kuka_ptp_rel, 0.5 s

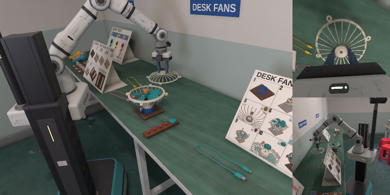R joints 75 43 89 0 48 137, 215 -581 121, 0 0 -100, -53 -85 0, 40. Torso joints 523. Base. Camera -1034 -479 603, 89 2 -46, -4 -99 -11

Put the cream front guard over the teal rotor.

PTP_REL {A1 8.33, A2 -10.97, A3 11.89, A4 0.26, A5 -1.19, A6 -9.00}
GRIP(27.5)
